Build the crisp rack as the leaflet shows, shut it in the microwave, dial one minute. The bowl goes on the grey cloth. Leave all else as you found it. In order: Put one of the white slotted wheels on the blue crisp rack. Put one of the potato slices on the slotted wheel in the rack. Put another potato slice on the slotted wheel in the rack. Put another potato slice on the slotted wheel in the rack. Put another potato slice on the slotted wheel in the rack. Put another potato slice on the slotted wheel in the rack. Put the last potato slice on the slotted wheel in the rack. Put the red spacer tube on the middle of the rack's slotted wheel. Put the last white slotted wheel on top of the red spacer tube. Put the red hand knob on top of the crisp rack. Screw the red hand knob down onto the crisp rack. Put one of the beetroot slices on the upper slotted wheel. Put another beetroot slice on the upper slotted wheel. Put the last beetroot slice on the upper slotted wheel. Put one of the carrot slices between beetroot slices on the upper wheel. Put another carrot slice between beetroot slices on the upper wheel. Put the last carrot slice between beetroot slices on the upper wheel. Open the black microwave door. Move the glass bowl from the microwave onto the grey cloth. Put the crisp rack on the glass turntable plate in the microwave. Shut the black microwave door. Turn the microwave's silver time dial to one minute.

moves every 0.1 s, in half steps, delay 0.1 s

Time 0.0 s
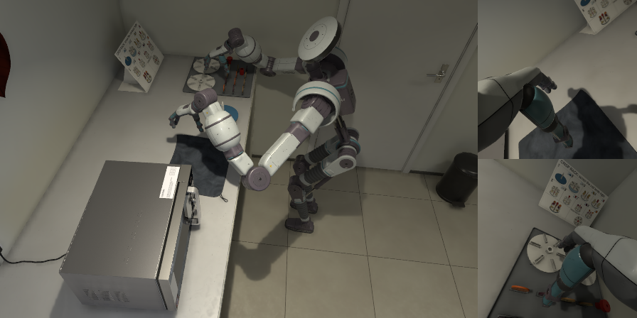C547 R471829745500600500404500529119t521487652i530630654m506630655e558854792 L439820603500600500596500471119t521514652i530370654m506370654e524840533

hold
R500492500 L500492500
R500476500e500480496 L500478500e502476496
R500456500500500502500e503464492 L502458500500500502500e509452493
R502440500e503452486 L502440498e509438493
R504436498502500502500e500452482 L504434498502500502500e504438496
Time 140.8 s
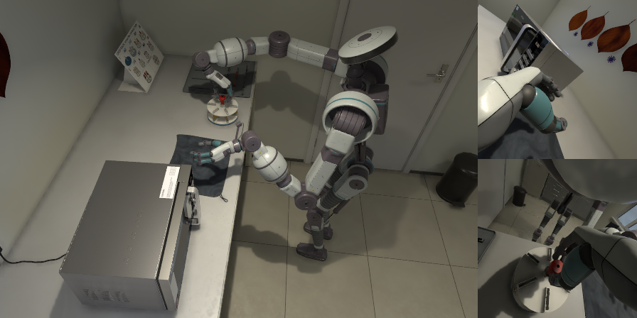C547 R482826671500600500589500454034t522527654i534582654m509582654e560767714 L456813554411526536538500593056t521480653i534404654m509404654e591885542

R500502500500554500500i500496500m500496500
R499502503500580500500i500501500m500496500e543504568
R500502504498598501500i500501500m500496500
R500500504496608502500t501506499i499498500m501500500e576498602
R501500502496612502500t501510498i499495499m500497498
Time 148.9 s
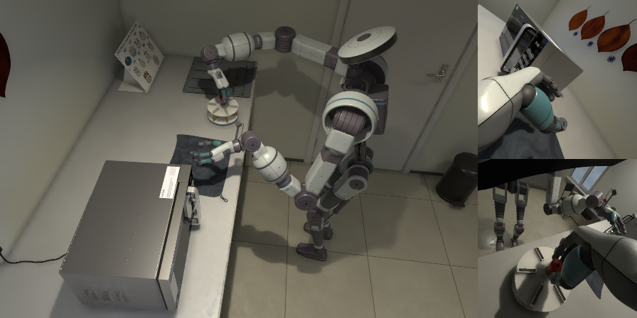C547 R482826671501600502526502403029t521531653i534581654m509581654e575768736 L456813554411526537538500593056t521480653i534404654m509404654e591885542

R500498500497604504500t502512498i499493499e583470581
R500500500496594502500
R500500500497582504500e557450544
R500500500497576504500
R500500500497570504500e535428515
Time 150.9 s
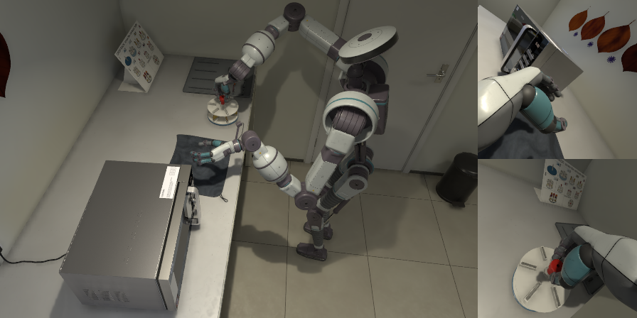C547 R482826671499600498443501582028t520531653i534580655m508580654e575736728 L456813554410526536538500593056t521480653i534404654m509404654e591885542

R500500500504544498500e466506457
R500500500504518498500
hold
hold
Rt503511498i499494498
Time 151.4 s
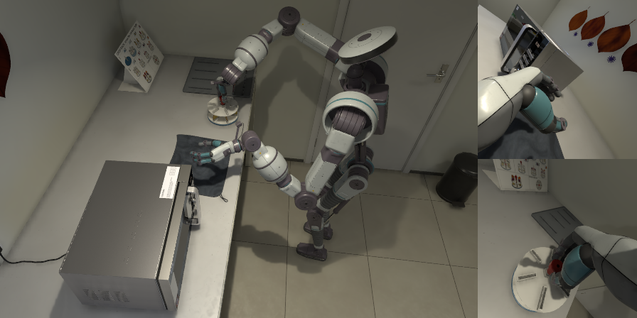C547 R482826671500600500476500597029t520531653i534580655m508580654e569737719 L456813554410526536538500593056t521480653i534404654m509404654e591885542

Rt501505499i500497499m500498499
R500500500500496500500t500499500i500501500m500501500
R500500500500490500500
R500500500500474500500t500499500i500501500m500501500
R498502501500452500500t500499500i500501500m500501500e527492533
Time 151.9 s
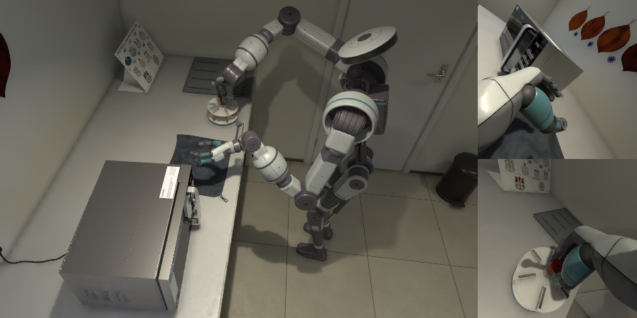C547 R482826671500600500467500595032t520529653i534582655m508581654e570736721 L456813554411526536538500593056t521480653i534404654m509404654e591885542

R498502501500424500500t500498500i500502500m500502500
R500500500500402500500t500495500i500506500m500507500e562496576
R501498502498390501500i500507500m500508500e574502585
R501496502496390502500t501498500i500505500m501505500
R501498502496400502500t501502500e569520575
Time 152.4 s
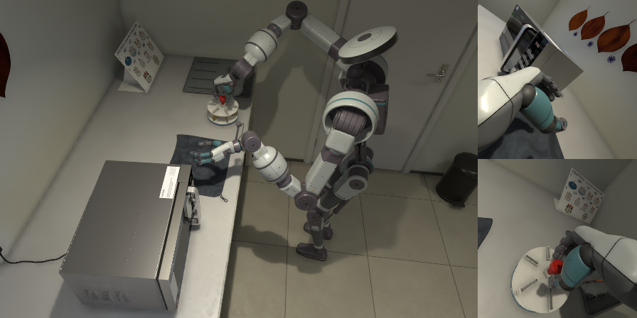C547 R481826671501600501412500548043t520525653i534588655m508589654e581735734 L456813554411526537538500593056t521480653i534404654m509404654e591885542

R500502500496412502500e551508550
R499498498496422502500
R499496498496430500500e527510526
R500500500496438500500
R498498501496442502500
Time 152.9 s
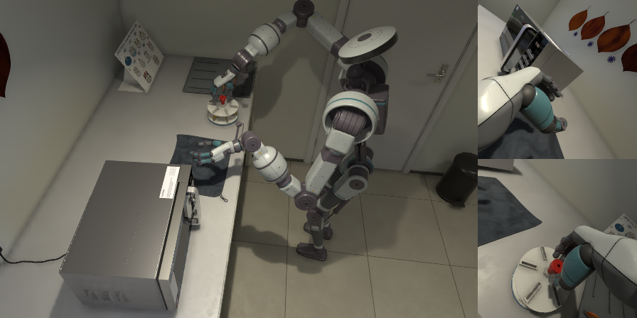C547 R482826671500600501404501472042t521527653i534589655m509589654e593739747 L456813554411526536538500593056t521480653i534404654m509404654e591885542

R498498501497440499500e508558523
R500498500497438499500e501592524
R500500500497438499500e495618521
R500502500497438499500e487624509
R498500501499434498500
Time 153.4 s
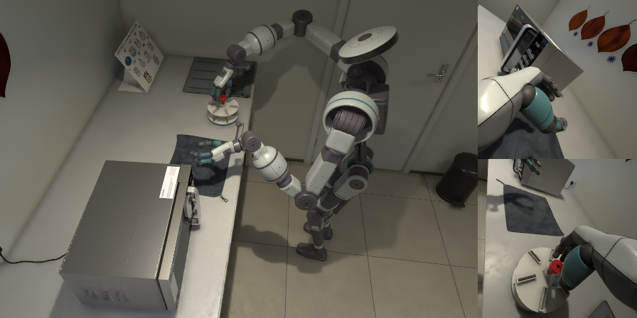C547 R482826671499600501432500426041t521527653i534589655m509589654e593762751 L456813554411526536538500593056t521480653i534404654m509404654e591885542

R500498500499426498500
R501498497499420498500
R501502497499410498500
R499500498501398497500e421524424
R499500498501392497500
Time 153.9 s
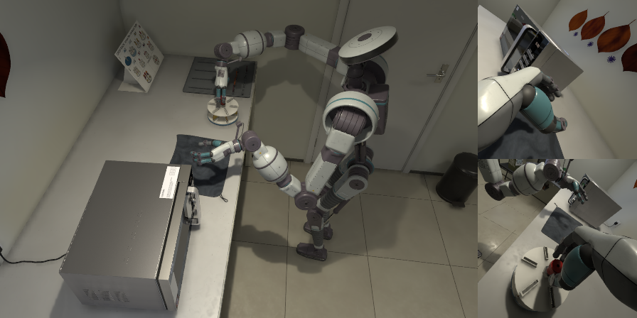C547 R482825671498600500492500400041t521527653i534589655m509589654e584773745 L456813554410526536538500593056t521480653i534404654m509404654e591885542

R498496496501390497500e410494398
R501500497503388496500
R501496497504390498500e423478393
R503496496505408497500e443462413
R501494497505430497500e461448435
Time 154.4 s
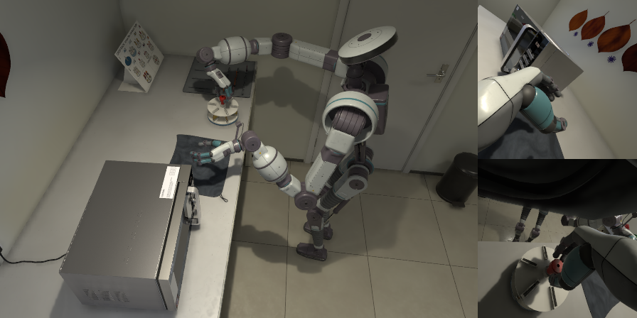C547 R482825671499600498581500442041t521527653i534589655m509589654e562771718 L456813554410526536538500593056t521480653i534404654m509404654e591885542

R502498499503460496500
hold
R501500502502498499500
hold
Rt500502500i500497500m500499500
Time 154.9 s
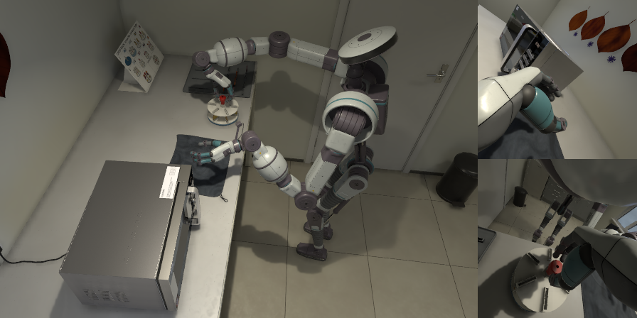C547 R482825671500600499590500457041t521527653i534589655m509589654e559767713 L456813554410526536538500593056t521480653i534404654m509404654e591885542

Rt500505500i500494500m500495500
Rt500505500i500493500
Rt500500499i500493500m500495500
R500500500500502500500t500499499i500493499m500495500
R500500500500506500500i500498499m500495500
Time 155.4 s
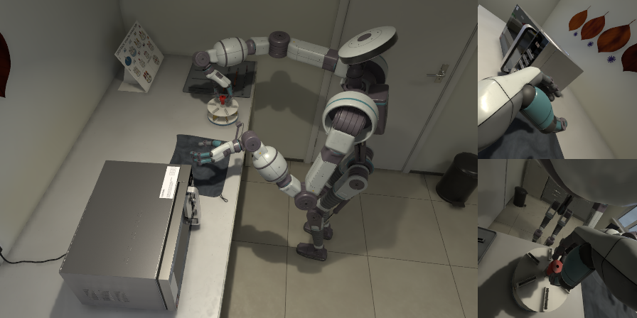C547 R482825671500600500590500457033t521528653i534581655m509583654e559767713 L456813554411526536538500593056t521480653i534404654m509404654e591885542

R500500500500512500500m500495500
R500502500500530500500t500502500i499498499m500500499e513498520
R498502501500552500500t501507499i499495499m500498499
R498502501500578500500t501511498i499494499m499497498e542504566
R499504503498598501500i499493499m499496499
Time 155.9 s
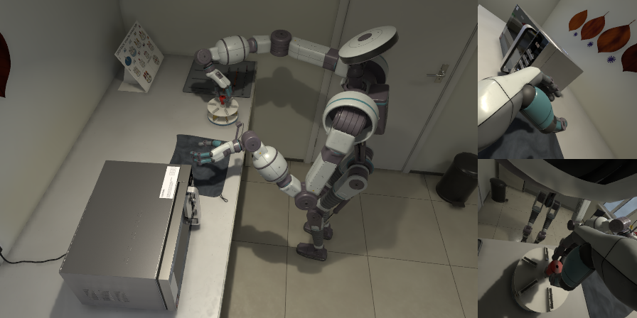C547 R482825670500600501569501428030t521529653i534580654m509581654e564768721 L456813554411526536538500593056t521480653i534404654m509404654e592885542

R499502503498608501500t501511499m500496499e575502603
R499502503496610502500t502511498i499493498
R499504503496610502500m500496498e586482595
R499504503497608504500
R501502502497596504500e575458565
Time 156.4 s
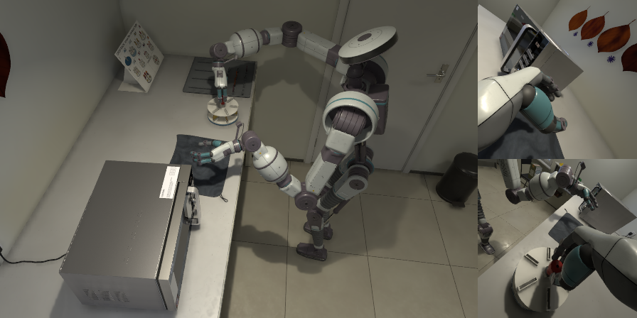C547 R482825671501600502489502401029t520530653i534580654m509580654e579766740 L456813554411526537538500593056t521480653i534404654m509404654e591885542

R501502502497584504500
R498502501497578504500
R500502500497570504500e533432516
R501502502499562503500
R500502500499558503500
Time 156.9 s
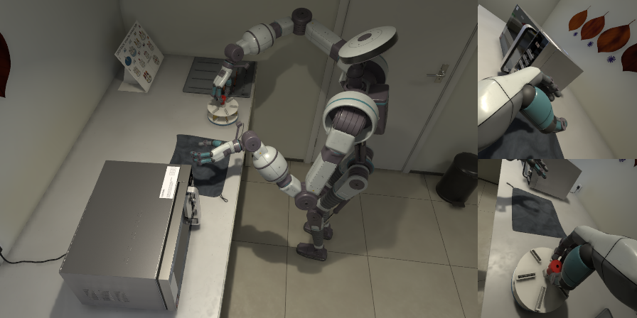C547 R482825671501600500423501436029t520530652i534580654m509580653e593748749 L456813554411526536538500593056t521480653i534404654m509404654e591885542

R500502500501558502500e505422479
R501502502500558500500e501442481
R500502500500558500500e494484489
R500504500501558502500e491508496
R501502502503562501500
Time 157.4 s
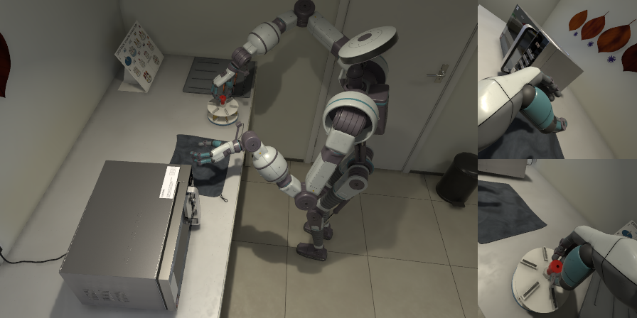C547 R481825671501600499403501477029t520530652i534579654m509580653e593738747 L456813554411526536538500593056t521480653i534404654m509404654e591885542

R500502500503572501500
R500502500503582501500e460480458
R500502500503592501500
R500504500502602499500e434480426
R500504500504608498500
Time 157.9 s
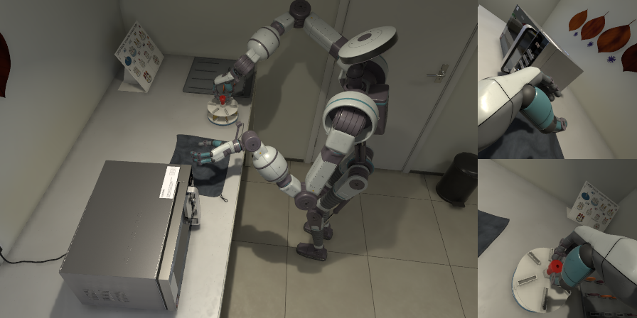C547 R482825671500600498416501554029t520530652i534580654m509580653e583735736 L456813554410526536538500593056t521480653i534404654m509404654e591885542

R500504500504610498500e424494407
R500504500504596498500
R500502500505574497500
R500502500504544495500t504511498m500496499
R500502500503518496500
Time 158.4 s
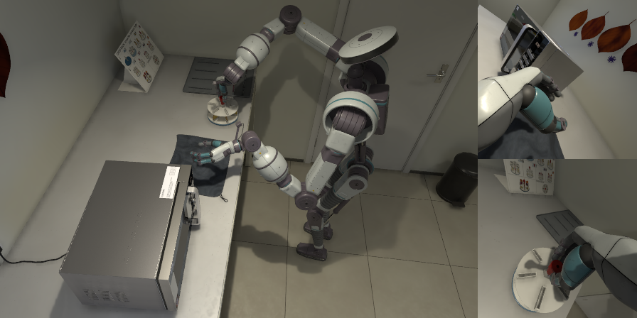C547 R482825671499600499474500597029t520530652i534579654m509580653e569736720 L456813554410526536538500593056t521480653i534404654m509404654e591885542

hold
hold
Rt503510499m500497500
Rt501504500i499497500m500499500
R500502500500496500500t499500500i500501500m500500499
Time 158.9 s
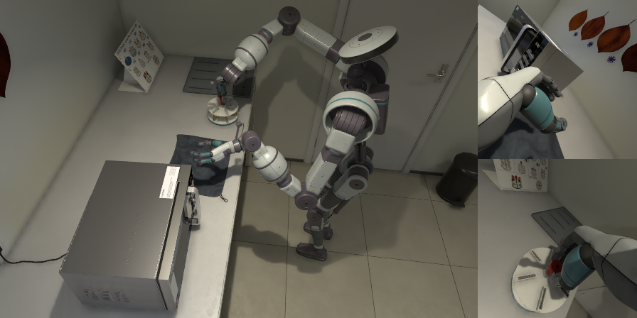C547 R482825671500600500476500597029t521530653i534580654m509580654e569736719 L456813554410526536538500593056t521480653i534404654m509404654e591885542

R500504500500490500500t500499500m500501500e504492503
R500504500500474500500m500501500e515486515
R499502498500452500500t500499500i500501500m500502500
R500498500500424500500t500498500i500502500m500502500
R500500500498402501500t500496500i500504500m500504500e563498577
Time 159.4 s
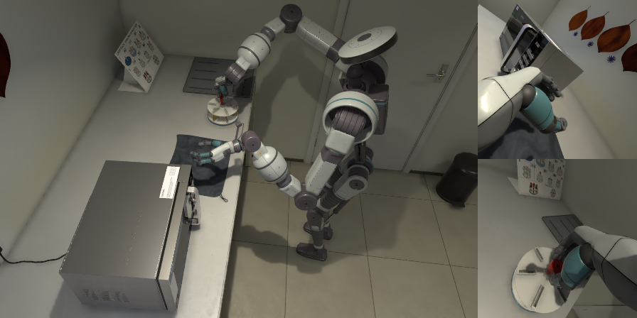C547 R481826671501600501445500583034t521528653i534582654m509583654e574734726 L456813554411526536538500593056t521480653i534404654m509404654e591885542

R501500502498390501500t500497500i500503500
R501498502498390501500t500499500i500504500m500504500e574514585
R503502501496400502500t500501500i500504500
R500500500496412502500t500502500m500502500e552508552
R498498501496422500500i499502500m500502501e540500533
